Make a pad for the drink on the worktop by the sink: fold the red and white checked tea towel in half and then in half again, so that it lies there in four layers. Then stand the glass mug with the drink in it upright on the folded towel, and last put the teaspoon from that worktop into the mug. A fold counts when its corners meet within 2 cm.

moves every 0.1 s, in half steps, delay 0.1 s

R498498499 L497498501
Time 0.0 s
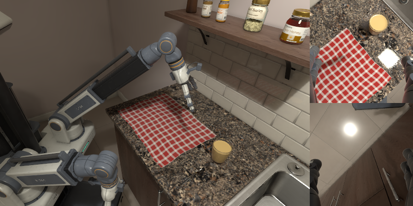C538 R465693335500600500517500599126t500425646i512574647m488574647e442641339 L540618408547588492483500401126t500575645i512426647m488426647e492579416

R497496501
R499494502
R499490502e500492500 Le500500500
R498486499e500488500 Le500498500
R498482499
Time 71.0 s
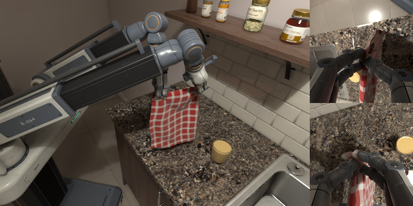C538 R544605405530586542551523417000t500489645i512501646m488501645e502561375 L505605390507594467466534588000t500509644i512498645m488498646e480559415

R489538528501498510500 L487540527508500502500
R486546534500498512500 L485546533510500503500
R482546545500496512500 L479548543511500504500
R477546556500496512500 L476544553511500504500
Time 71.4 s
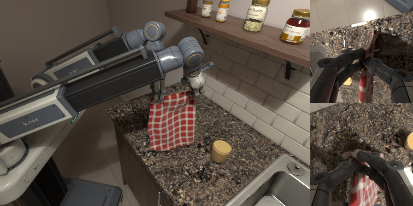C538 R541615413522588543550527418000t500489645i512501646m488501645e504569381 L503615398504596473465527590000t500509644i512498645m488498646e478567418

R473542563499498511500 L472542560510500503500
R473538567500498509500 L470538563511500501500
R471536571500498509500 L469536570512500502500
R469534574501498507500 L467536573511500504500
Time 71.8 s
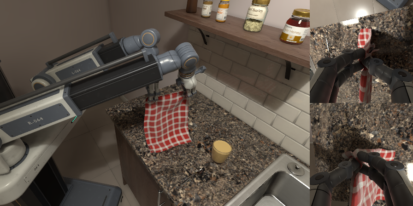C538 R535624427515589543549531419000t500489645i512501646m488501645e503576393 L497624412502598481465519592000t500509644i512498645m488498646e472574426

R469540574500498504500 L467540573510500503500
R470546572500500504500 L468546571510500503500
R471554571502500505500 L472554569511500506500
R473562567 L474562565510500507500
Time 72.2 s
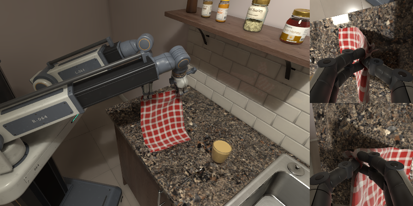C538 R529635443511590543549533419000t500489645i512501646m488501645e500584407 L490635428499599487464512593000t500509644i512498645m488498646e467583436

R472568564504498502500 L473568563507500508500
R473568563 L473570563507500508500
R474570561504500502500 L473570563507500508500
R474570561506500501500 L474570561506500510500
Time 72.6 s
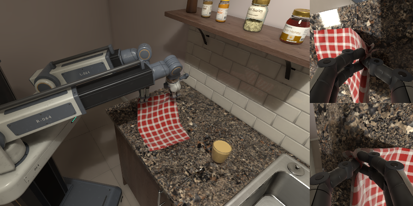C538 R523650457509589545549535420000t500489645i512501646m488501645e496598418 L485650442493599491464506593000t500509644i512498645m488498646e464595444

R475568559506500501500 L475566559504500509500
R476564557506500501500 L476564557504500509500
R475558555506498501500 L477560556505500507500
R476554553506498501500 L477554551505500507500
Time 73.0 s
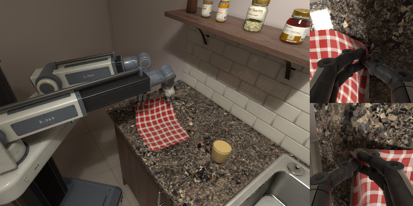C538 R518665470508587548549539422000t500489645i512501646m488501645e492612427 L480665455486599494464501593000t500509644i512498645m488498646e463607453

R478550549505500503500 L479550548503500506500
R481546544504500502500 L481546544504500505500
R486540529504500500500 L486536529505500503500
R492532514506500501500 L491524513505502503500
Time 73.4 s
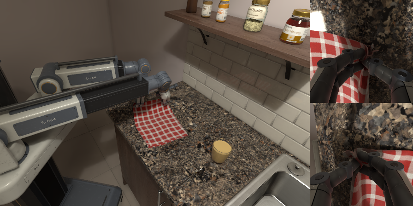C538 R514676479507586551548542423000t500489645i512501646m488501645e490622434 L476675464482598496464497593000t500509644i512498645m488498646e462615459

R498528499505498503500 L497514501508502502500
R502524492505498503500 L499510493508500502500
R501514494 L499504493506500501500
R499502497 L500500496
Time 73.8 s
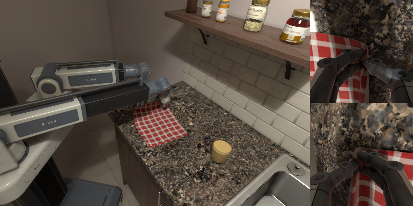C538 R514681479505584554548546425000t500489645i512501646m488501645e491627432 L476678464481598501465492593000t500509644i512498645m488498646e463617457

hold
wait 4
R499498497
hold
hold
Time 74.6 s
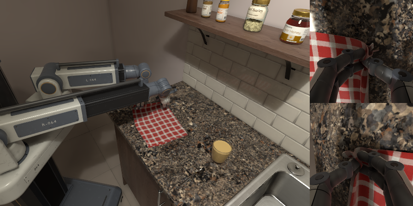C538 R514681479505584554548546425000t500489645i512501646m488501645e491627432 L476678464481598501465492593000t500509644i512498645m488498646e463617457

hold
R498496499t500530482i500477486m500479487
R498494499t500517490i500491493m500492494
R498492499t500497498i500512499m500513500
R498492499t500484501i500524500m500524501
R498490499t500481502i500525501m500525502
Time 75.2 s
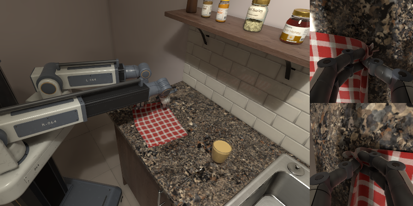C538 R514681479505584554548546425000t500489643i512506645m488506645e491627432 L476678464481598501465492593000t500509644i512498645m488498646e463617457

R498488499
R498484499t500494501i500508501m500507501
R498482499t500499500i500501500m500501500
R498486499
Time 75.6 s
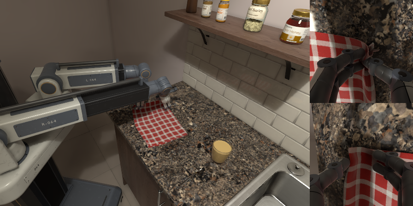C538 R514678479505584554548546425038t500472646i512527646m488527647e491624432 L476678464481598501465492593000t500509644i512498645m488498646e463617457

Rt500501500i500499500
hold
hold
R499478493
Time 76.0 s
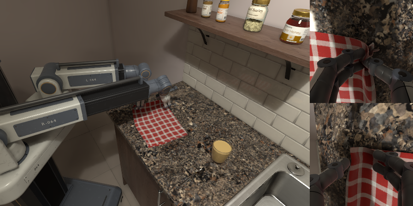C538 R514677479505584554548546425036t500473646i512526646m488526647e491624432 L476678464481598501465492593000t500509644i512498645m488498646e463617457

R501460485
R501454469497500501500
R501460453493502501500
R497468430487502502500
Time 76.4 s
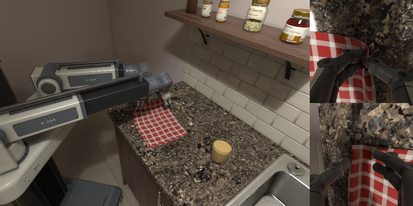C538 R515669473505585552548544424036t500473646i512526646m488526647e491616427 L476678464481598501465492593000t500509644i512498645m488498646e463617457

R492480409485502503500
R489486398482504504500
R488488396479504505500
R483492397477502504500
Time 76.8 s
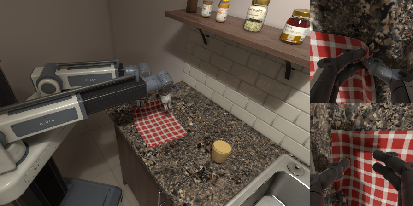C538 R513666452504591541545535418036t500473646i512526646m488526647e489611415 L476678464481598501465492593000t500509644i512498645m488498646e463617457

R476496398478502502500
R468500400480504503500
R462506402479504505500
R462508402477504504500
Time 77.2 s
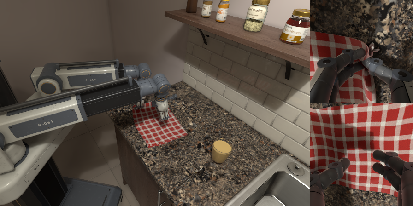C538 R507667430502596527542523412036t500473646i512526646m488526647e483609403 L476678464481598501465492593000t500509644i512498645m488498646e463617457

R462506402478504502500
R461506404480502503500
R461508404480502503500
R464508407480504503500
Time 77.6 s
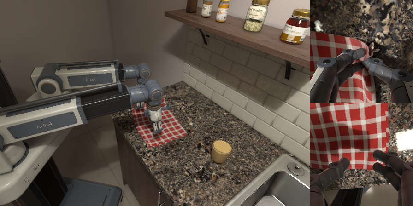C538 R499669409501599512540511409036t500473646i512526646m488526647e475609392 L476678464481598501465492593000t500509644i512498645m488498646e463617457

R467506414480504503500
R474504431483502502500
R481502451488502500500
R488500475
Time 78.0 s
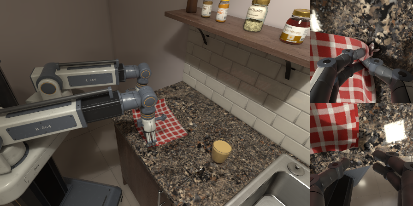C538 R494670393500600501538501407036t500473646i512526646m488526647e470610385 L476678464481598501465492593000t500509644i512498645m488498646e463617457

R495500493497500501500
R498498499
hold
hold
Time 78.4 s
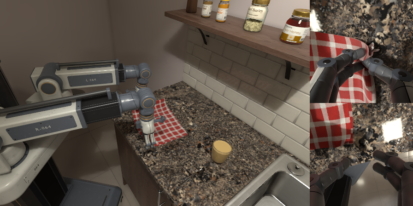C538 R493670392500600500538500407036t500473646i512526646m488526647e470610384 L476678464481598501465492593000t500509644i512498645m488498646e463617457

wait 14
R500506516511500504500
R502516533520500509500
R506520544527500510500
R506522547530500512500
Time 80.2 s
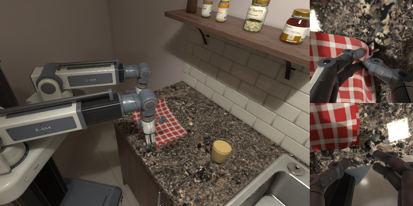C538 R494673397496599509537510408036t500473646i512526646m488526647e473613384 L476678464481598501465492593000t500509644i512498645m488498646e463617457

R504524539525500509500
R504522527518500505500
R501522514510500503500
R502522508
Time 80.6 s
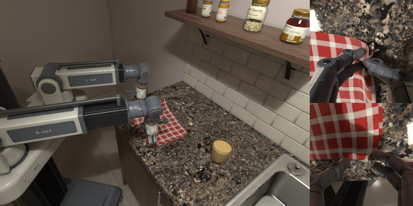C538 R495678405490596525536527411036t500473646i512526646m488526647e477619383 L476678464481598501465492593000t500509644i512498645m488498646e463617457

R502524505
R501522503
R502512501
R500502500
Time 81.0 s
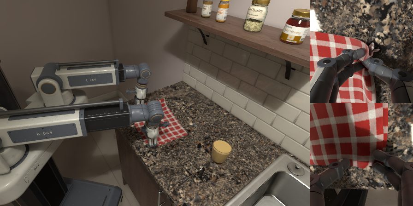C538 R496683407489596525536528411035t500473646i512526646m488525646e478622384 L476678464481598501465492593000t500509644i512498645m488498646e463617457

hold
hold
R500500491m500502501
R502502483
R504502477
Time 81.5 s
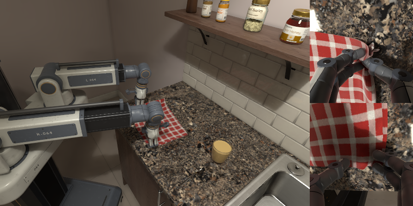C538 R496683406490596525536527411034t500473646i512525646m488524646e478623382 L476678464481598501465492593000t500509644i512498645m488498646e463617457

R504500472i500502501
R503494474i500503501m500505501
R504486477
R501468485i500503501
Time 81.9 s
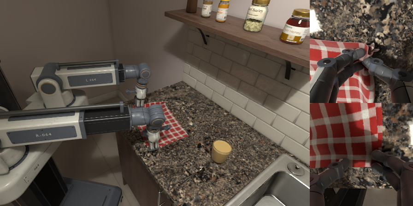C538 R497683401490596526536528411036t500473646i512525647m488526647e479622378 L476678464481598501465492593000t500509644i512498645m488498646e463617457

R500452496i500501500m500499500
R497448501i500499500
R495456504
R496474503
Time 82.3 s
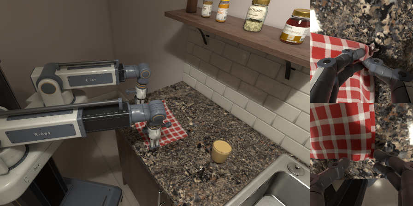C538 R497674400490596526536527411037t500473646i512527647m488527647e479614378 L476678464481598501465492593000t500509644i512498645m488498646e463617457

R497488501
hold
hold
hold
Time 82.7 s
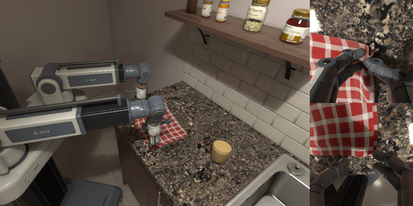C538 R497672400490596525536528411036t500473646i512526647m488526647e479613378 L476678464481598501465492593000t500509644i512498645m488498646e463617457

hold
R500500500
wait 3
R505496516499500497500t500503499i500497499m500497499 L497496501495500497500
R512494536498498492500t500512496i500490497m500490497 L497494501487500495500
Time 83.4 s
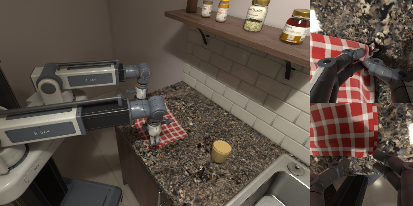C538 R497672400490596525536527411036t500473646i512526647m488526647e479613380 L476678464481598501465492593000t500509644i512498645m488498646e463617457

R521492557496496486500t500504499i500496499m500496499 L499494502480500491500
R529490573495496484500t500512496i500490497m500490497 L499492502476500489500
R535490583495496484500t500496502i500503501m500503501 L496492503472500489500
R536490588494496481500t500495502 L497492501468500487500
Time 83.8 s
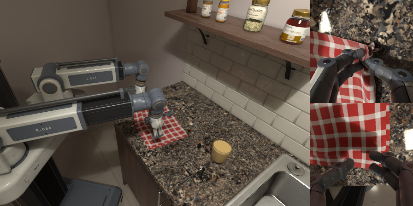C538 R503671414498598522541521411018t500483643i512518645m488518645e481611394 L476677464488598486465509593000t500509644i512498645m488498646e459617465

R532490592494496481500 L497492501468500487500
R526490594494494481500i500503501m500503501 L496492503468500487500
R519494595495494479500 L496494503470500488500
R513496598495496479500 L497496501470500488500
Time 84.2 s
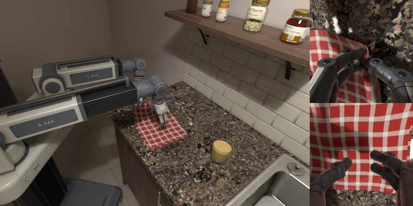C538 R510669434511598518547511412029t500476645i512522646m488523646e481610414 L476676464497593463467534588000t500509644i512498645m488498646e455618476

R510496599494496481500 L497498501472500489500
R511498597494496481500 L496498503473500487500
R508502598493494480500 L496498503474500488500
R502508597493494480500 L497500501478500490500
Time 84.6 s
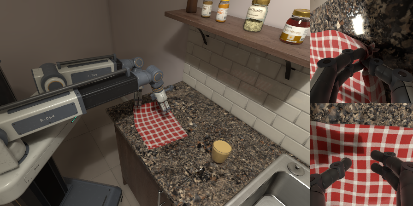C538 R513670455524596513550500413030t500476645i512523646m488523646e478611435 L476676464505583444471555578000t500509644i512498645m488498646e452623485

R497516589493496483500 L498500499487500495500
R493520580495496484500 L498498499
R492518564496496486500
R491514545497498489500
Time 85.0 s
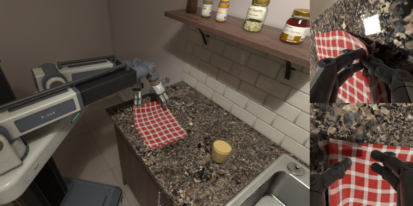C538 R513674474536593510553489416030t500476645i512523646m488523646e473616452 L476676464507578437473562574000t500509644i512498645m488498646e452625487

R495506522
R497500505
hold
hold
hold
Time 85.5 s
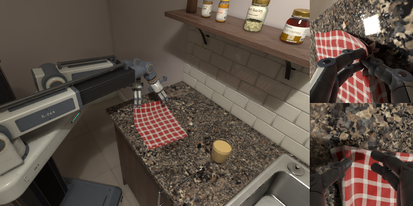C538 R513675479539592509552486416030t500476645i512523646m488523646e472618455 L476676464507578437473562574000t500509644i512498645m488498646e452625487

hold
R499496497
R500494496
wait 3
R491504509502498501500t500504500i500496500m500495500 L498498499494500499500
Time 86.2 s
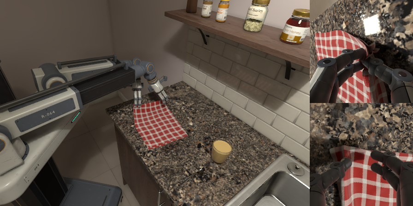C538 R513675479539592509552486416030t500476645i512523646m488523646e472618455 L476676464507578437473562574000t500509644i512498645m488498646e452625487

R485510519506494501500 L497498501489500496500
R484514525508492502500t500504500i500496500 L496500503487500495500
R484514525508492502500t500508497i500494498m500494498 L495500504489500496500
R488516518t500501500i500499500m500499500 L496500503492500498500
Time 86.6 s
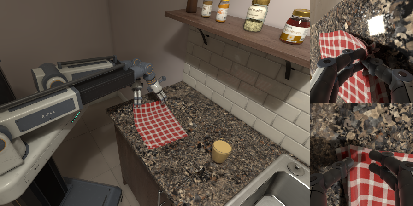C538 R510678483537592514556490418022t500480645i512519646m488518646e470620456 L476676464509572432474568569000t500509644i512499645m488498646e451628491

R493516508t500508497i500494498m500494498
R497516501t500497501i500502501m500502501
R498516499t500505499i500496499m500496499
R499516497t500496502i500503501m500503501
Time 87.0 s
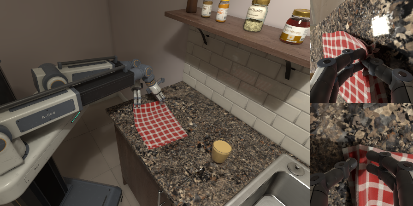C538 R509682485536592516557491418014t500484644i512516645m488515646e470624457 L475676465509571430475570567000t500509644i512499645m488498646e451629492

R499516497i500502501
Rm500503501
hold
Rm500502501
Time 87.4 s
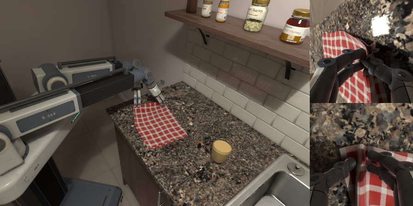C538 R509685485537592516557491418018t500482645i512518646m488516646e470626457 L475676465509571430475570567000t500509644i512499645m488498646e451629492

Rm500502501
Rt500503500i500496500m500498501
R500500496t500504500i500495500m500497501
R501500494t500504500m500496500
R501500494t500504500i500495500m500496500
R501502494t500504500i500495500m500496500
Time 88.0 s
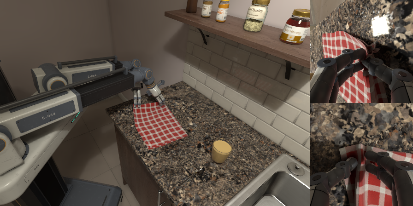C538 R510685484537592516557491418010t500486645i512513647m488513646e470626457 L475676465509571430475570567000t500509644i512499645m488498646e451629492

R501502494t500504500i500495500
R501502494t500504500i500495500m500497501
R501502494t500504500i500495500m500497501
R501502494t500504500i500495500m500497501
